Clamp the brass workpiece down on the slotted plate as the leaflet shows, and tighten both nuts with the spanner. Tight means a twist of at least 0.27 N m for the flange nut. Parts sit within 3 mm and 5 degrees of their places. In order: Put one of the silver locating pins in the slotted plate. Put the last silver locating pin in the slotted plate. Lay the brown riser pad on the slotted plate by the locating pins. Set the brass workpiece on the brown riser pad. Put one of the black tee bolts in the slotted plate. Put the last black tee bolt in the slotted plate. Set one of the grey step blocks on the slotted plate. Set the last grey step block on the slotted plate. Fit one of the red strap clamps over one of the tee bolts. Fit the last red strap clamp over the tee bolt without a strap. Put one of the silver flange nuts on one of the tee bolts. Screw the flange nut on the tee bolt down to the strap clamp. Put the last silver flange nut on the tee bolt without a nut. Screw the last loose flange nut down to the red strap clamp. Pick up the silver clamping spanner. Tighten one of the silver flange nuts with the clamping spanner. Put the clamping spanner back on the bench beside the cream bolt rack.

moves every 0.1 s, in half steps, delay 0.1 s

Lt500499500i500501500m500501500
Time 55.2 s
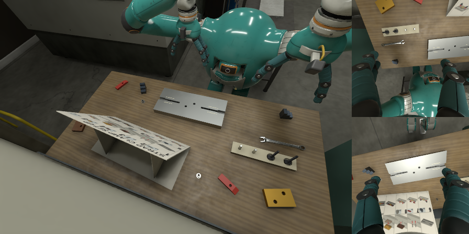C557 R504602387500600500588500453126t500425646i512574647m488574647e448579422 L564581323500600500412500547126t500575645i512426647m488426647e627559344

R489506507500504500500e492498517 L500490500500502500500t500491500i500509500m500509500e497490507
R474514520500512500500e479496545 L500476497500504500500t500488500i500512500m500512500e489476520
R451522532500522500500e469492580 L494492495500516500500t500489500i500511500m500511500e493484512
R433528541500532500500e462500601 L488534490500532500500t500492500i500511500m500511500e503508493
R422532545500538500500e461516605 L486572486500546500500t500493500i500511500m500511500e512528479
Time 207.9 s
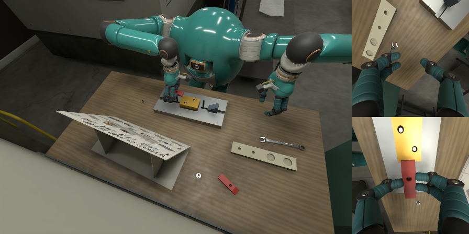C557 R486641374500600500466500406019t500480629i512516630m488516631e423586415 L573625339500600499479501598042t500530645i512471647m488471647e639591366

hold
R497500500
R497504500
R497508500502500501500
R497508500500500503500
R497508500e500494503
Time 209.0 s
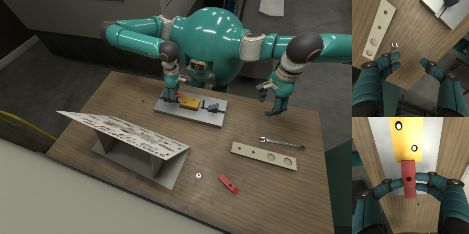C557 R485645374499600500466500406019t500480629i512516630m488516631e423586415 L573625339500600499479501598042t500530645i512471647m488471647e639591366

hold
hold
R500506500
R500514500
R500516500
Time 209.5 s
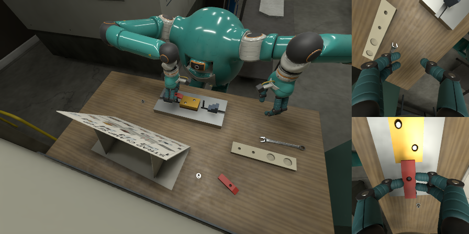C557 R485646374499600500466500406019t500480629i512516630m488516631e423587415 L573625339500600499479501598042t500530645i512471647m488471647e639591366

R500514500
R502512501
R502508501
R502504501
hold
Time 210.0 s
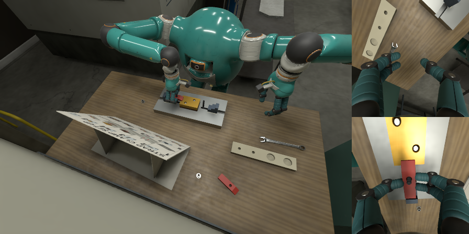C557 R485650374499600500466500406019t500480629i512516630m488516631e423589414 L573625339500600499479501598042t500530645i512471647m488471647e639591366

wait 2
Rt500503499i500497499m500497499
Rt500501500i500499500m500499500
Rt500498500i500501500m500501500
Rt500497500i500503500m500503500
Rt500496499i500504499m500504499
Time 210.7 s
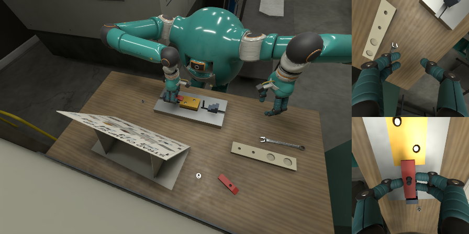C557 R485650375499600500466500406021t500478630i512517631m488517631e423589414 L573625339500600499479501598042t500530645i512471647m488471647e639591366

R498500499t500493499i500508499m500509499
Rt500496500i500507500m500507500
hold
Rt500501500
Rt500501500
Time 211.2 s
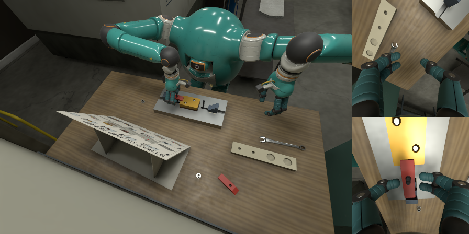C557 R485650374499600500466500406036t500472629i512525630m488525631e423589414 L573625339500600499479501598042t500530645i512471647m488471647e639591366

Ri500501500
hold
hold
R502498501
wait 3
R501476498 L497482500500496500500
R501448498 L494466498500490500500
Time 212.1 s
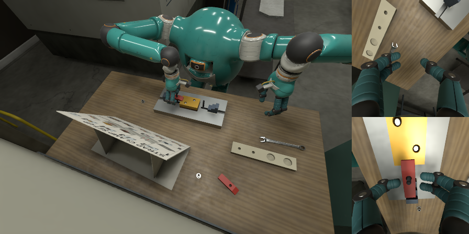C557 R485650375499600500466500406036t500473629i512526631m488525631e423589414 L573625339500600499479501598042t500530645i512471647m488471647e639591366

R499422502500504500500 L485474480500476500500
R491410508502512501500 L473492460500460500500
R463416527500522500500 L464510445500448500500
R433436548500528500500e455468572 L462520439500442500500
R412466568500530500500e437482593 L459526436500438500500
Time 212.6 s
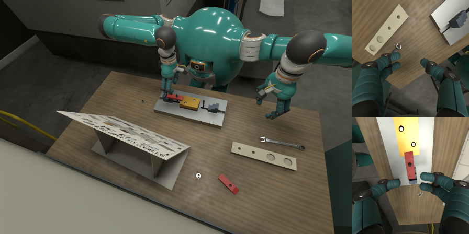C557 R482630377499600500458500409036t500473629i512526631m488525631e422580420 L568621332500600500453500588042t500530645i512471647m488471647e632590359

R405488575501532498500e433498605 L459530436500438500500
R407498579501532498500 L458534435498438499500
R410498579502532501500 L456532433498436499500e452498464
R410498579502532501500 L456528433499436502500
R409500581501532498500 L459526433497438500500
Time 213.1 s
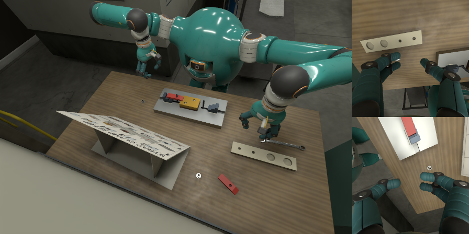C557 R458625397499600500434499425036t500473629i512526631m488525631e406579448 L557629314501600501412500547042t500530645i512471647m488471647e620590348

R406500581501530498500 L459530433498438499500
R400496581502530501500 L458528435499438502500
R402496580502532501500 L460526434499438502500
R407496577502530501500 L463524434498438499500
R417498567502526501500 L460528434498438499500
